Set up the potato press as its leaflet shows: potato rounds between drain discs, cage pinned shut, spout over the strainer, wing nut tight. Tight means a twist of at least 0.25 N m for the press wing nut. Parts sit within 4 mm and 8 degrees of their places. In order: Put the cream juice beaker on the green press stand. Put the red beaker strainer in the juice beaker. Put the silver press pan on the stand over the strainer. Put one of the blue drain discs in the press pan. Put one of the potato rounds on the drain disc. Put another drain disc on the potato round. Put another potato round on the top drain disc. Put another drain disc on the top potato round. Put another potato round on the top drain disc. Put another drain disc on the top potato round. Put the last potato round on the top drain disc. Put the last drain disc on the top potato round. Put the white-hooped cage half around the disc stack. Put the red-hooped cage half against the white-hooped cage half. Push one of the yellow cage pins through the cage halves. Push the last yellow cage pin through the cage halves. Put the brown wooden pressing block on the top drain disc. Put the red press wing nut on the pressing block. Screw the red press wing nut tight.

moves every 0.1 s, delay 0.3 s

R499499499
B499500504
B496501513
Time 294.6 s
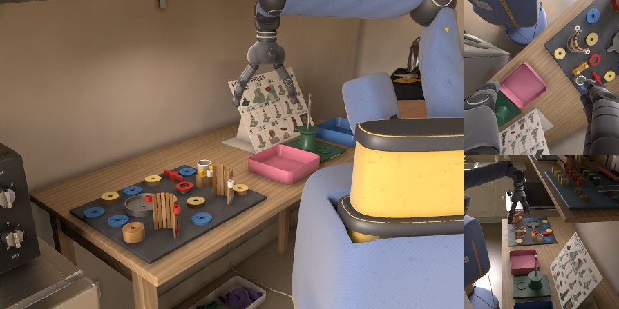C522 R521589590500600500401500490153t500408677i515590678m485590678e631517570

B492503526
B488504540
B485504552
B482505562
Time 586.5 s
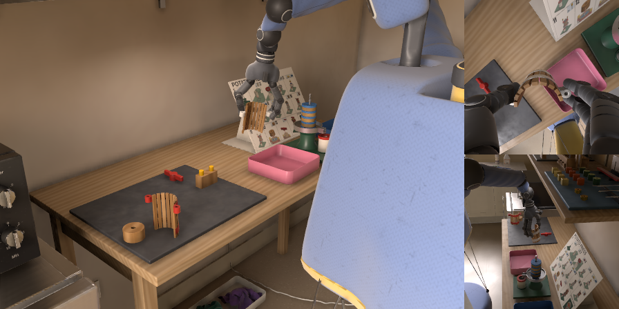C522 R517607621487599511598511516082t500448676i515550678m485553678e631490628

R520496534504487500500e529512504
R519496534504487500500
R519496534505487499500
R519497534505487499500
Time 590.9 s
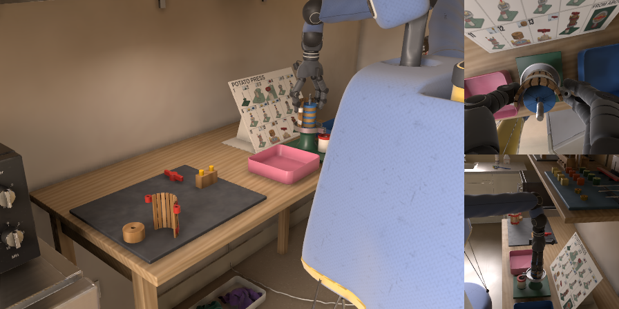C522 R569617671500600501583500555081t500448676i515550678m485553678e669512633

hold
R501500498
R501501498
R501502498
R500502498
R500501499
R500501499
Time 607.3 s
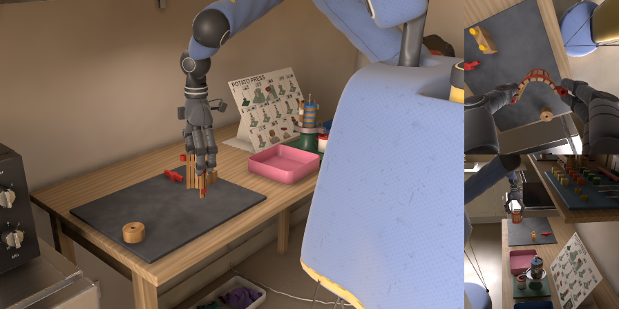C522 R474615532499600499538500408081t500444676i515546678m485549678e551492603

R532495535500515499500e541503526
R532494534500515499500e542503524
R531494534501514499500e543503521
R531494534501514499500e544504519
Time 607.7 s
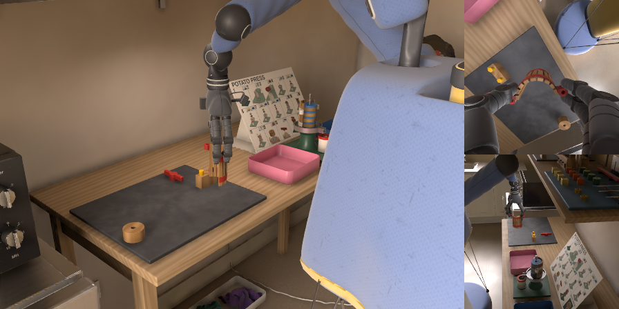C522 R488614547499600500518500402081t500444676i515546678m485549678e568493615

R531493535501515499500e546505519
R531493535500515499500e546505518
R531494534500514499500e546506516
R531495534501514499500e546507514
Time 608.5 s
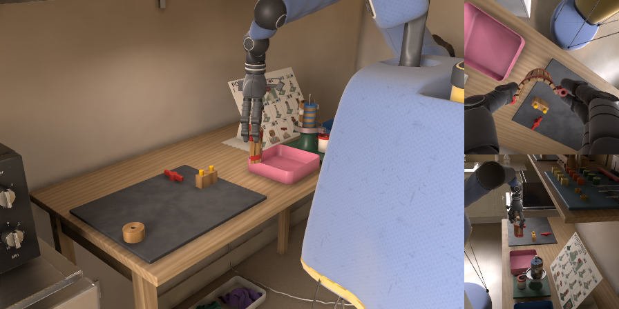C522 R514610578500600499476499403081t500444676i515546678m485549678e606496631

R529496538500512499500e544512506
R529497536500512499500e542510505
R529496537500512500500e542499496
R529497537501512500500e541499493
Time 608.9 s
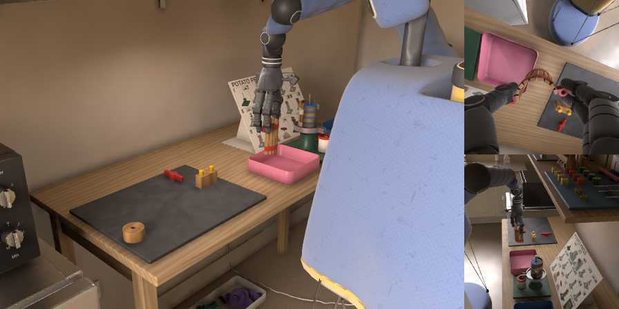C522 R527608592499600500456499410081t500444676i515546678m485549678e626495632

R530496536501512500500e540507497
R530497534501513499500e537514501
R529497536501513499500e535516501
R529497538501512499500e533517501
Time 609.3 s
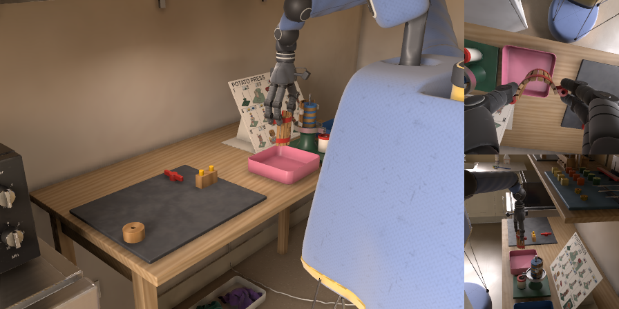C522 R539607609499600499441498419081t500444676i515546678m485549678e644497631

R529497538501512499500e532517501
R529497536501512499500t500506500i500497500m500492500e530516500
R528497535501510500500t500504500i500498500m500493500e528516499
R528497533501508500500t500503500i500499500m500494500e526515499
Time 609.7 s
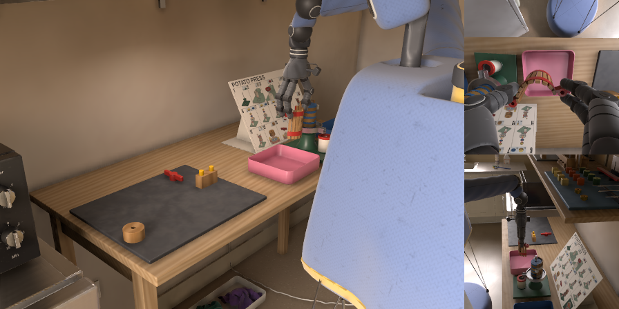C522 R551606624499600498428498431077t500447677i515544678m485548678e660503631

R529497532501506499500t500502500i500501500m500495500e525515498
R530497532501504499500t500502500m500496500e523515497
R527496531501502499500t500501500e520509495
R522497528501502499500i500501500e513502495
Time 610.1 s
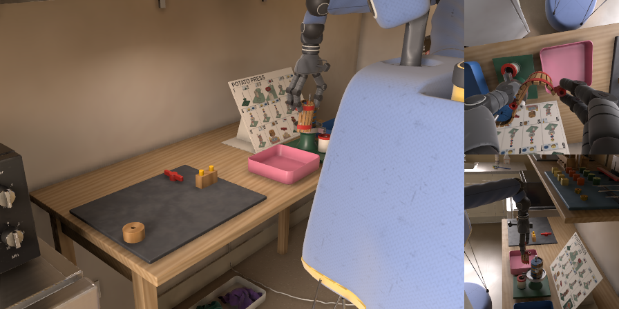C522 R563606640498600498418497442077t500446677i515543678m485548678e672509631

R513499525e505500498
R505502522m500497500
R498502517
R494502510t500501500
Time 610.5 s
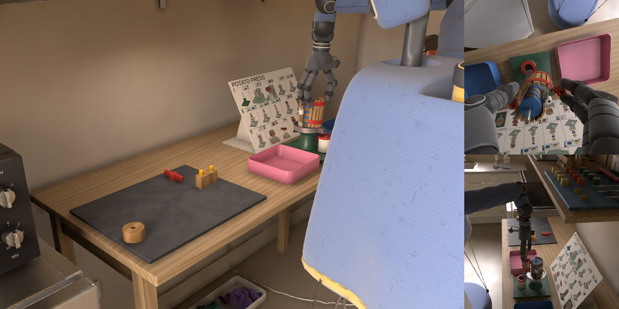C522 R574605653498600498416497446078t500446677i515544678m485548678e681513629

R495500504
hold
hold
Rt500502500
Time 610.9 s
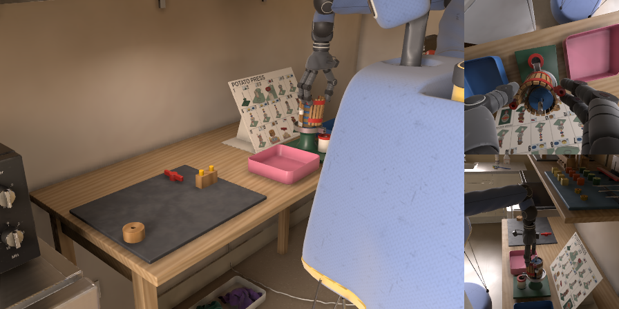C522 R575607661499600498416498447079t500445677i515545678m485547678e679513630

hold
hold
hold
hold
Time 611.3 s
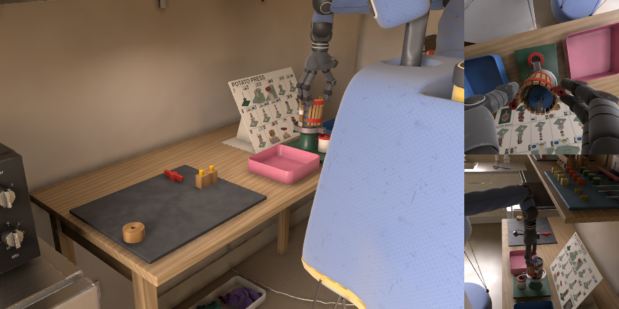C522 R574607661499600499416498447079t500445677i515545678m485547678e679513630

R500497497
hold
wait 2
R499498499500501499500
R499499499500502499500
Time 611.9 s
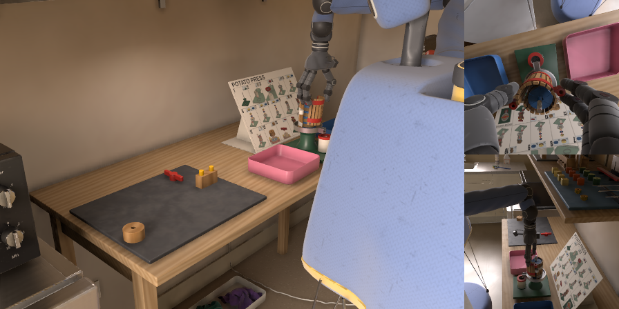C522 R574607661499600499416498446079t500445677i515545678m485547678e679513630

R498499499500503499500
R498499498500505499500
R497499498500505499500
R497500498501505499500
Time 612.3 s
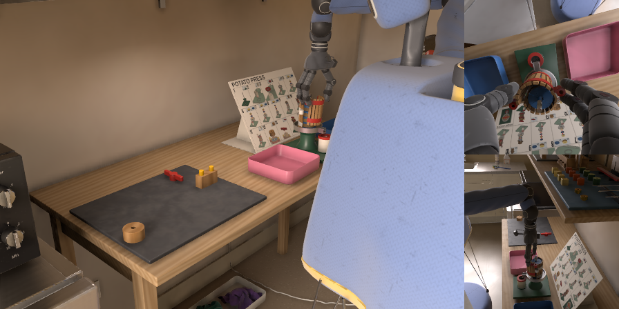C522 R574607661500600499415499448079t500445677i515545678m485547678e678512630

R496500498501505499500
R496500499500505499500
R497501500500505499500
R497501500500504499500
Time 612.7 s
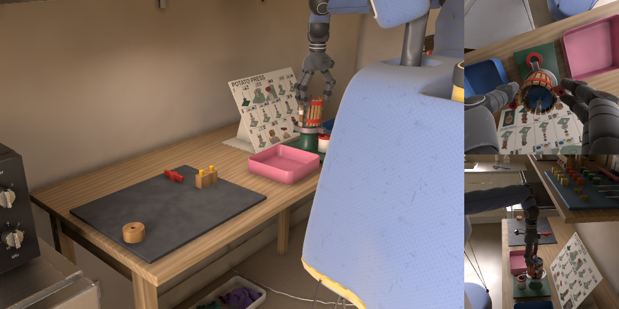C522 R573608661501600499411501454079t500445677i515545678m485547678e676512631

R497502500500503499500e493497502
R496502501500501499500e493498502
R497502501e495501502
R498502501
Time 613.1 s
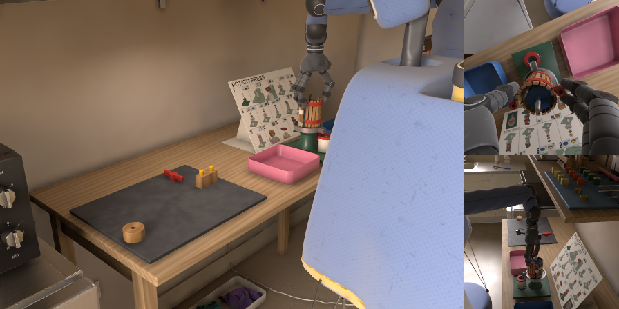C522 R571609662503600499408502460079t500445677i515545678m485547678e673511632

hold
hold
R500499498
hold
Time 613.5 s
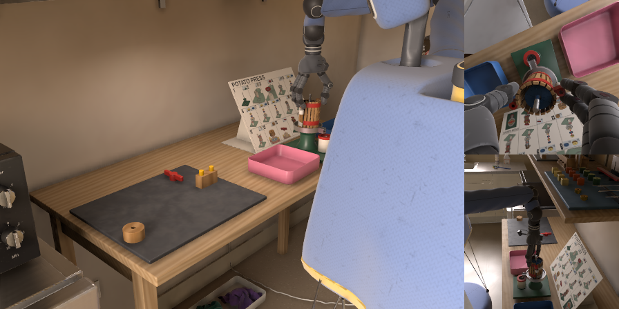C522 R570610663503600499408503461079t500445677i515545678m485547678e671510632

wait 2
R499500499500500499500
R497501499
R496503500499500499500
R497503500
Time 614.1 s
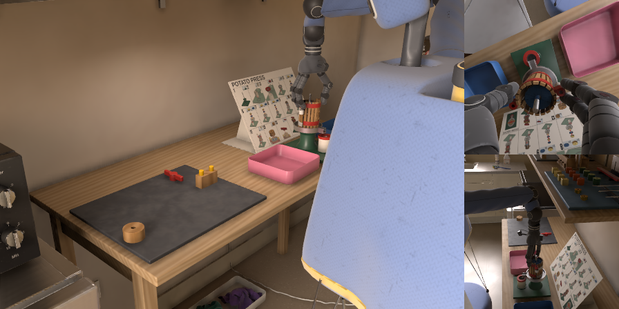C522 R570610663503600499408503461079t500445677i515545678m485547678e671510632

hold
R500499498
hold
hold
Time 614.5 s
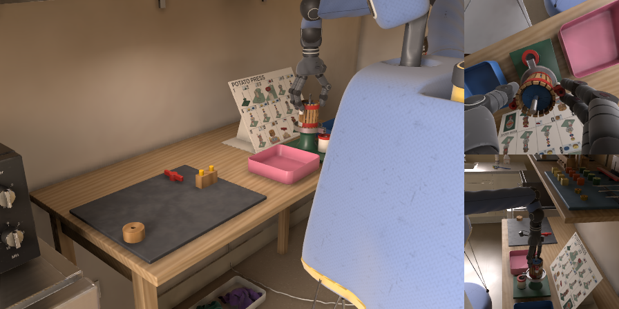C522 R569612663505600497408503461079t500445677i515545678m485547678e668510633

hold
R500500499
R500501499
R500501499
hold
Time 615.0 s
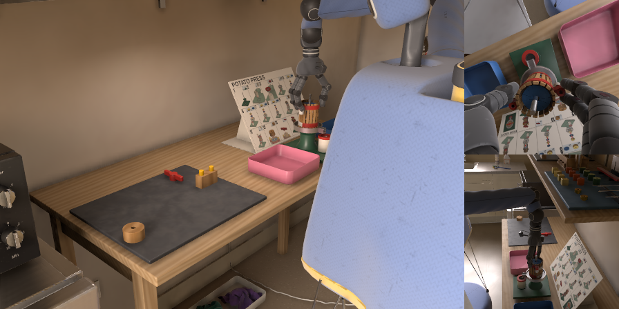C522 R569612663505600498408503461079t500445677i515545678m485547678e668510633

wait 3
Rt500501500m500498500
R499498499t500499500m500499500
Rt500498500i500502500m500502500
Rt500497500i500503500m500503500
Rt500496500i500505500m500505500
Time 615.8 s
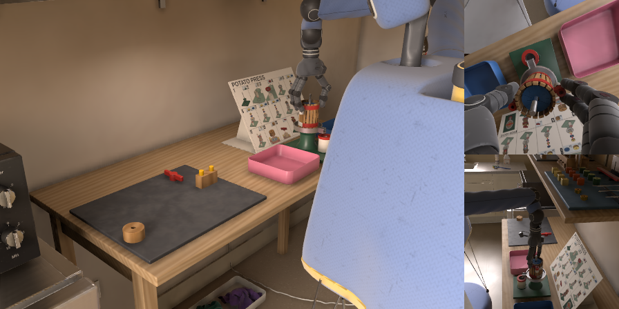C522 R569613663505600498408503461079t500445677i515545678m485547678e668511633

Rt500492500i500512500m500511500
Rt500485500i500520500m500518500
Rt500478500i500526500m500524500
Rt500475500i500528500m500522500
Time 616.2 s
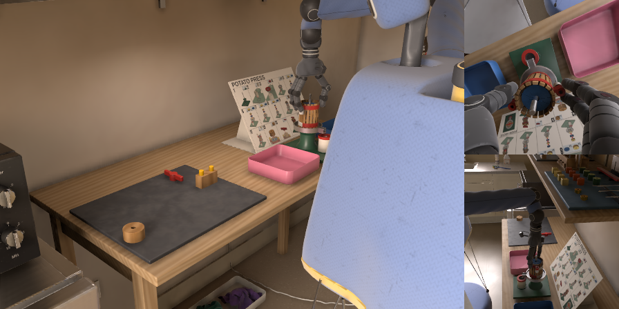C522 R569613663505600498408503461084t500442677i515548678m485550678e668511633

Rt500484500i500518500m500520499
Ri500511499
Rt500498499
hold
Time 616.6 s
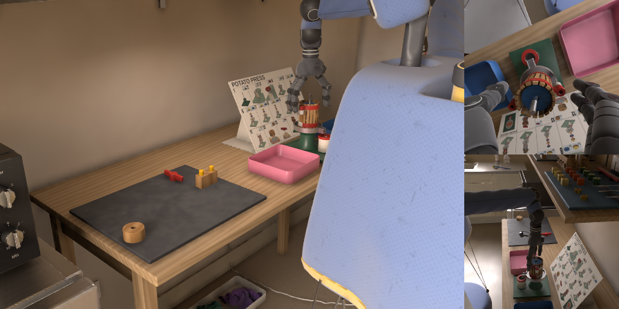C522 R569613663505600498408503461132t500420677i515574679m485573679e668511633

Rt500500499
Ri500501500
Rt500501500
hold
